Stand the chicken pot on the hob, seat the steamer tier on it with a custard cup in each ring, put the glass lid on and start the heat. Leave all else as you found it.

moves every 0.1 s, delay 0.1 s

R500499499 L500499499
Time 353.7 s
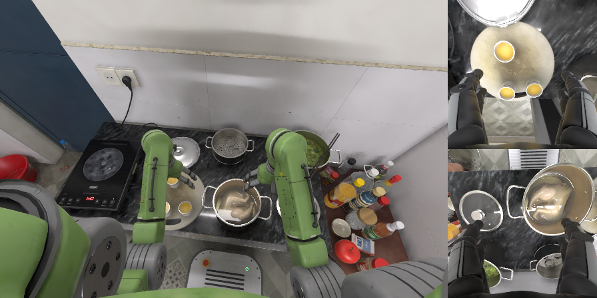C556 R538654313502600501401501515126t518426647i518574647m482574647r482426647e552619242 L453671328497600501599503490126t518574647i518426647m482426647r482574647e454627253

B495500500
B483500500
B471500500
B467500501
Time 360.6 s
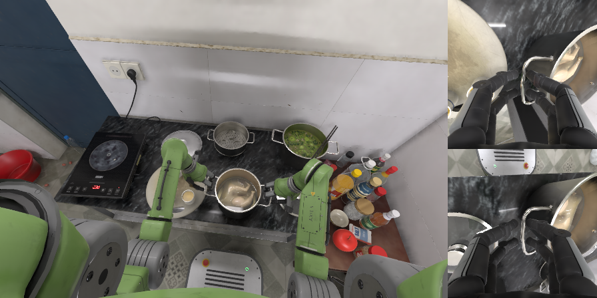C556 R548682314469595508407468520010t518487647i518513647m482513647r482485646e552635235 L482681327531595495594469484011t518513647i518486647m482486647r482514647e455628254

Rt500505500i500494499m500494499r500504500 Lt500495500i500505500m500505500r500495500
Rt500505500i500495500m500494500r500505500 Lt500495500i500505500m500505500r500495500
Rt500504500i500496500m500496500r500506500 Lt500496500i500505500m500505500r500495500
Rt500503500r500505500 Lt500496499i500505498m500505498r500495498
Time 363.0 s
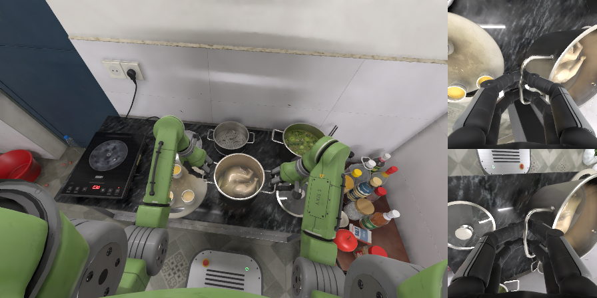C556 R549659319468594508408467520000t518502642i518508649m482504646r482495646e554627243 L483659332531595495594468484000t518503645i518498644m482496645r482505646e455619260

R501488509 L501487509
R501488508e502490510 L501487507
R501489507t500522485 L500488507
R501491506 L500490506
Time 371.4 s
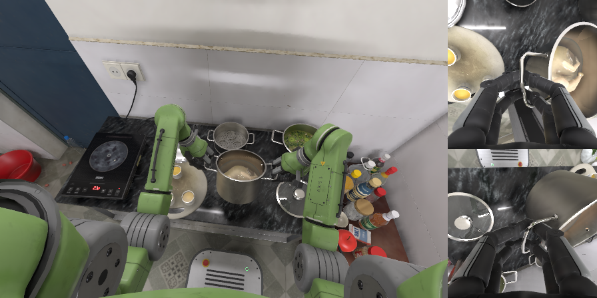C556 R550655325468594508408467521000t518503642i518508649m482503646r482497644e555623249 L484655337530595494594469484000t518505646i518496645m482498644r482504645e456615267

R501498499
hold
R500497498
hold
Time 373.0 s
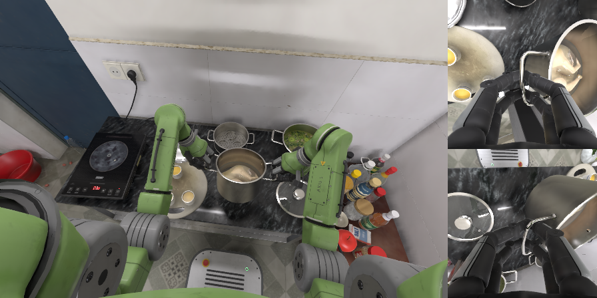C556 R550655325468594508408467521000t518503642i518508649m482503646r482497644e555623249 L484655337530595494594469484000t518505646i518496645m482498644r482504645e456615267

R500496500
hold
hold
R500498498
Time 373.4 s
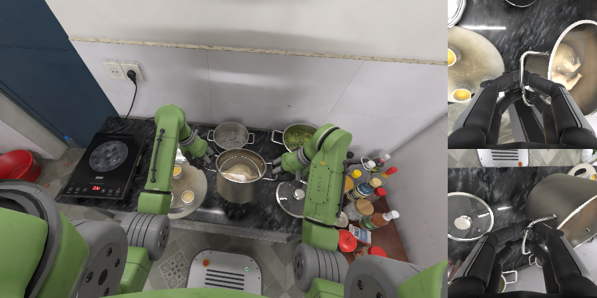C556 R549655325468594508408467521000t518503642i518508649m482503646r482497644e555623249 L484655337530595494594469484000t518505646i518496645m482498644r482504645e456615266

hold
R500496499
hold
R500497497
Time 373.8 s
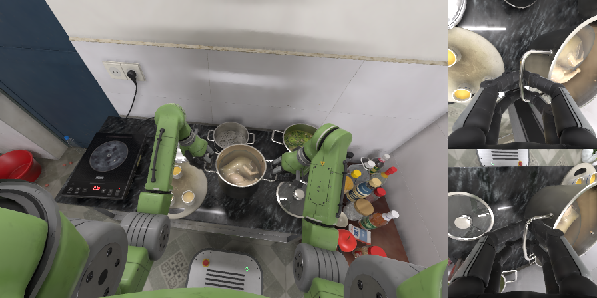C556 R550655325468594508408467520000t518503642i518508649m482503646r482497644e555623249 L484655337530595495594469484000t518505646i518496645m482498644r482504645e456615267

R500498498
hold
R500497500
hold
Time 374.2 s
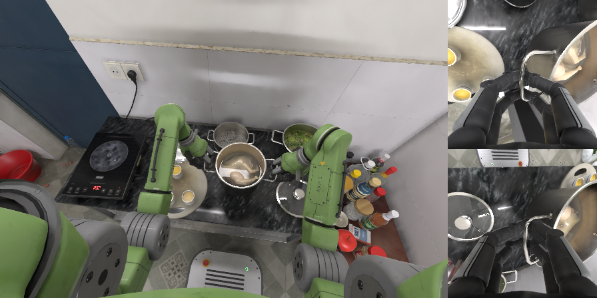C556 R550655325468594508408467520000t518503642i518508649m482503646r482497644e555624249 L484655337530595495594469484000t518505646i518497645m482498644r482504645e456615267

hold
hold
R500499499
R500497500
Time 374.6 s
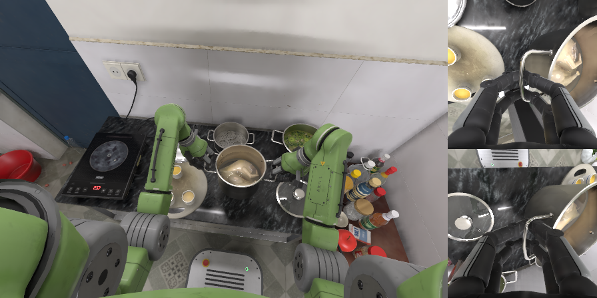C556 R550655325468594508408467521000t518503642i518508649m482503646r482497644e555623250 L484655337530595495594469484000t518505646i518497645m482498644r482504645e456615267

hold
hold
hold
R500499498
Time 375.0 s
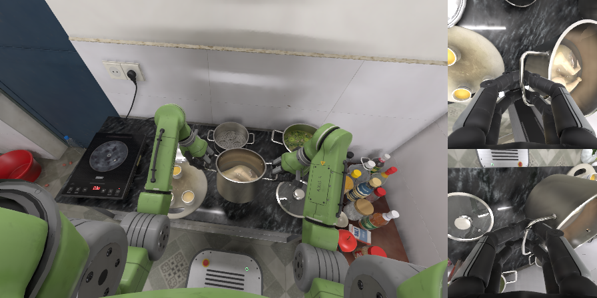C556 R550654325468594508408467521000t518503642i518508649m482503646r482497644e555623249 L484655337530595494594469484000t518505646i518496645m482498644r482504645e456615267

R501498499
hold
R500497498
hold
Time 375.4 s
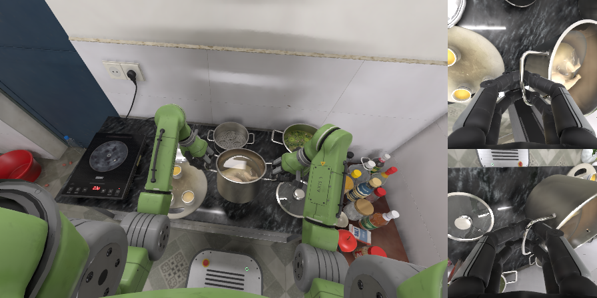C556 R550655324468594508408467521000t518503642i518508649m482503646r482497644e555624249 L484655337530595494594469484000t518505646i518496645m482498644r482504645e456615266

R500499499
R500498499 L500498500
R500502499 L499504499
R499508498 L499510498e500502498
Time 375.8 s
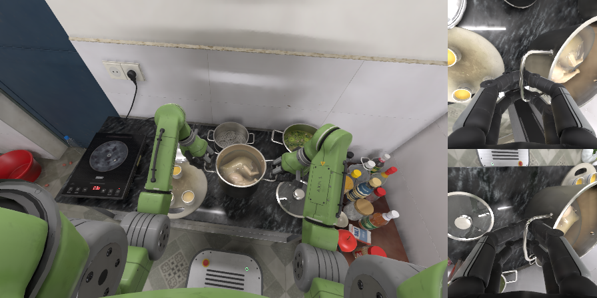C556 R550655325468594508408467520000t518503642i518508649m482503646r482497644e555624249 L484655337530595495594469484000t518505646i518496645m482498644r482504645e456615267

R500514498 L499514499
R500521499 L500519499
R499522500 L499523500
R499523498 L498524499
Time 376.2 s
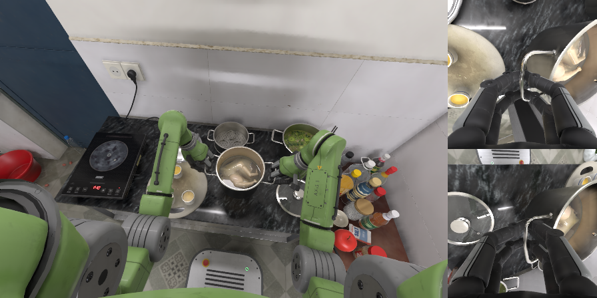C556 R550663325468594508408467520000t518503642i518508649m482503646r482497644e555628249 L484663337530595494594469484000t518505646i518496645m482498644r482504645e456618266

R499523497 L499524498
R500521497 L500520498
R500520498 L500518499
R501515499 L500516500
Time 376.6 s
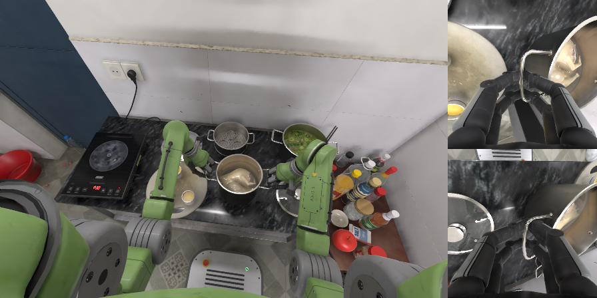C556 R550674325468594508408467520000t518503642i518508649m482503646r482497644e555632247 L484674337530595494594469484000t518505646i518496645m482498644r482504646e456622266

R501512498 L500513499
R500511497 L499511497
R500507498e500499500 L499506498
R500508498 L500507498t501472481i500536472m500534474r500463472
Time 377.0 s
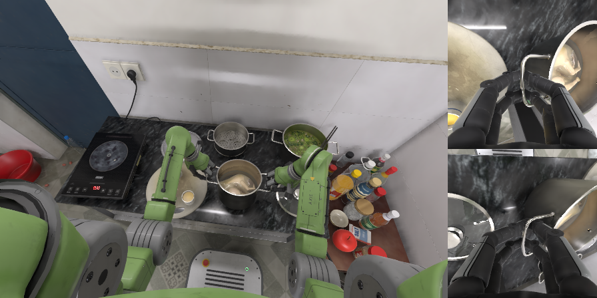C556 R550680325468594508408467520000t518503642i518508649m482503646r482497644e554635246 L484680337530595494594469484000t518504646i518497645m482498644r482504645e456625265

R500504500 L500504500t501475483r500463471
R500502499 L500504498t505475483i500537470m500536471r500462469
R500500498 L499501498
R500500498
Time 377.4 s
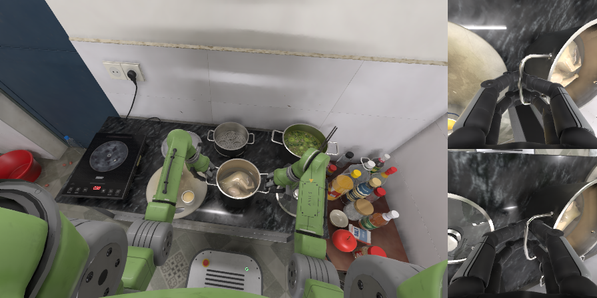C556 R550683325468594508408467520000t519503642i518508649m482503646r482497644e554635245 L484683337530595495594469484000t514500643i518497645m482498644r482504645e456626265

L499500499m500536472
hold
hold
hold
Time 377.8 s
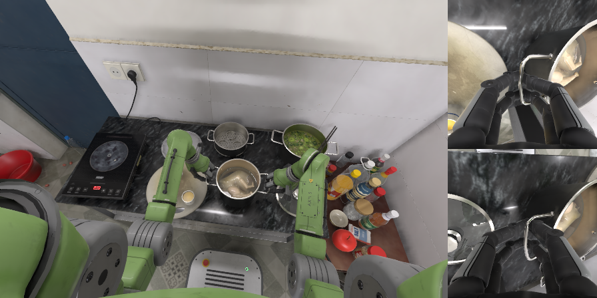C556 R550683325468594508408467520000t519503642i518508649m482503646r482497644e554635245 L484683338530595495594469484000t514500643i518497645m482498644r482504645e456626265

R499500499t500510495i500471481m500476485r500521488 Lt504478485i500534473m500533475r500464472
Rt500495503i500496497m500499499r500500501 Lt503490493i500519487m500517488r500480486
Rt500488504i500502498m500507500r500492502 Lt503509501i500495499m500494500r500503498
Rt500482504i500507498m500511500r500486502 Lt503518503i500485502m500484503r500514501
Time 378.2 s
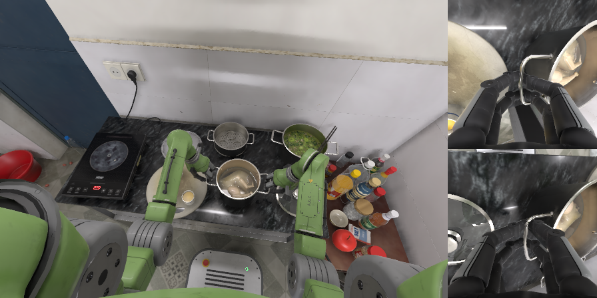C556 R549684325468594508408467520000t519501643i518510649m482505647r482497645e554635245 L484683338530595495594469484000t514501644i518497645m482498644r482505645e456626265

Rt500483502i500509497m500512499r500485501 Lt503516503i500485502
Ri500508499m500510500r500490501 Lt502510502
Rr500495500 Lm500495501
hold
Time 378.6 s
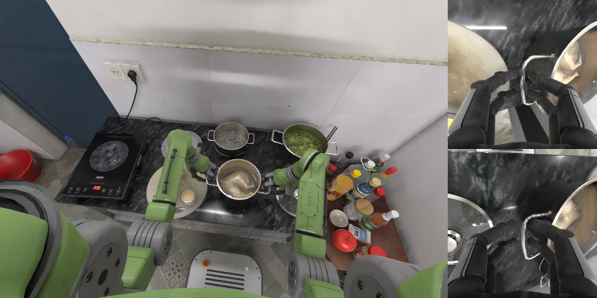C556 R550683325468594508408467520019t519482646i518517646m482517646r482482647e554635245 L484683338530595495594469484019t518518646i518483647m482483647r482517646e456626265

R500499499 L500499499
R500498501500499500500 L499497500500499500500
R499496503 L498495502
R499495505500499500500 L497494503500499499500
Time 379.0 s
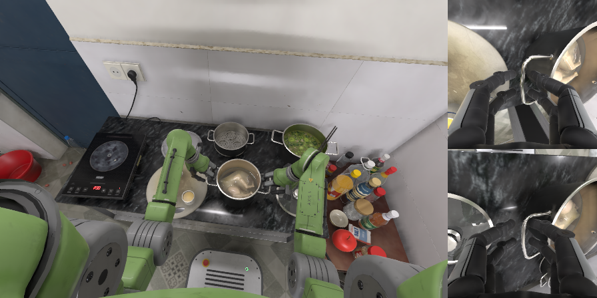C556 R550683326468594508408467520021t519482646i518518647m482518647r482481646e554635246 L484683338530595495594469485021t518518647i518482647m482482647r482518646e456626265

R500496504 L497494503500499499500
R500496504500499500500 L497495502
R500496503 L498497501500499500500
hold
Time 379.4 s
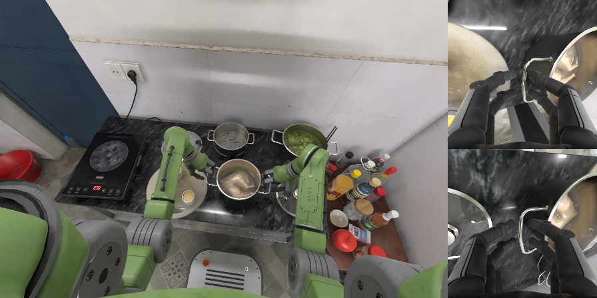C556 R549681328468594508408467519021t519482646i518518647m482518647r482481646e555635248 L482681339531595495594468486021t518518647i518482647m482482647r482518646e456625266

L500499499
hold
hold
R500500499t500504500i500495500m500495500r500505500 L502499498t500495500i500505500m500506500r500495500
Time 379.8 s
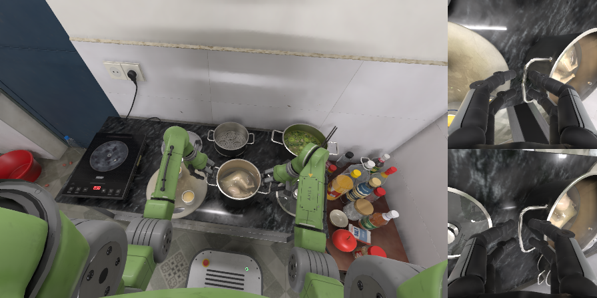C556 R549681328468594508408467519021t519482646i518518647m482518647r482481646e555634249 L482681339531595495594468487021t518518647i518482647m482482647r482518646e456625266

R501500499 L504499498
R501500499500500499500t500504500i500495500m500495500 L503499499501501500500t500495500i500505500
Rt500504500i500495500m500495500r500505500 L501499499t500495500i500505500m500506500r500495500
Rt500504500i500495500m500495500r500505500 Lt500495500i500505500m500506500r500495500
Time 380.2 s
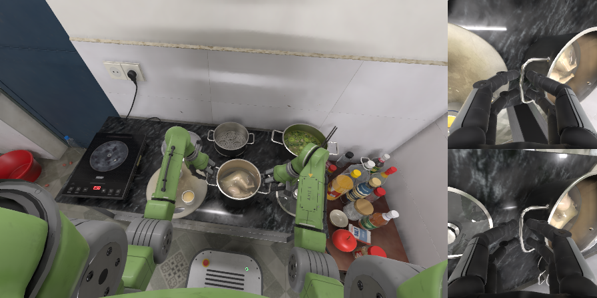C556 R550681328468595507407468519012t519486646i518514647m482514647r482486646e555634249 L484681339531595496594469486011t518513647i518486647m482487647r482514646e456625266

Rt500504500i500495500m500495500 Lt500495500i500505500m500506500r500495500
Rt500504500i500495500m500495500r500505500 Lt500495500i500505500m500503500r500495500
Rt500504500i500495500m500495500r500505500 Lt501500500i500503500m500501499r500495500
Rt500501500i500498499m500498499r500502499 Lt500494497i500509496m500511495r500492496
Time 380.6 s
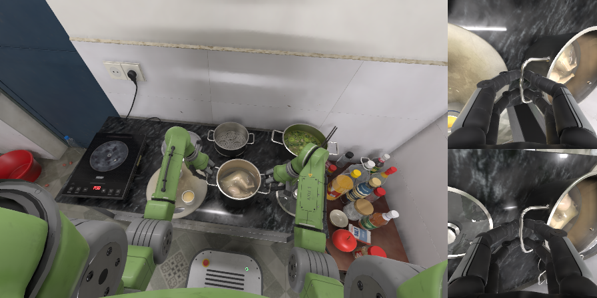C556 R550681328469595507407468519002t519490647i518508647m482508647r482490647e555634249 L484681339531595496594469485002t518509647i518490647m482491648r482509647e456625266

Rt500511495i500483491m500483491r500517491 Lt500482490i500526485m500528484r500476486
Rt500522487i500468479m500468479r500532479 Lt500472482i500539472m500541471r500463473
Rt500529481i500460469m500460469r500540469 Lt500471480i500541469m500542467r500460469
Rt500522484i500465472m500464471r500534473 Lt500473482i500535473m500538470r500464472
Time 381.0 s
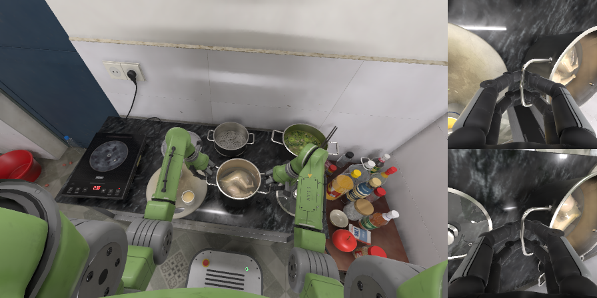C556 R549682327468595507407468519000t519498643i518502644m482504645r482497644e555635248 L484681338531595495594468486000t518504645i518498644m482496645r482505644e456625265

Rt500522485i500462470m500462471r500535474 Lt500474482
hold
Ri500462469
hold
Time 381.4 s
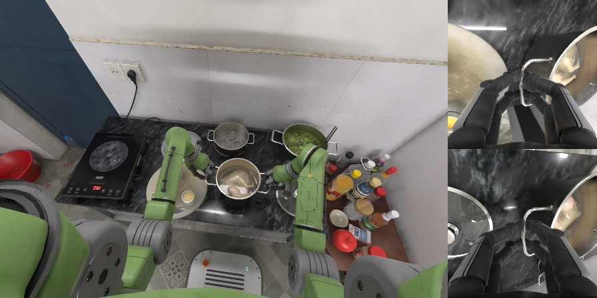C556 R549682327468595508407468518000t519499642i518504646m482504645r482498643e555635248 L484681339531595495594469486000t518504644i518498644m482496645r482505644e456625266

hold
hold
Rr500535473
hold
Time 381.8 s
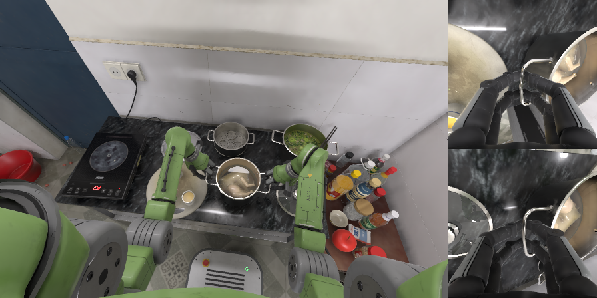C556 R550682327469595508407468518000t519499642i518504646m482504645r482498643e555635248 L484681339531595496594469486000t518504644i518498644m482496645r482504644e456625265

Rm500462470
hold
hold
hold
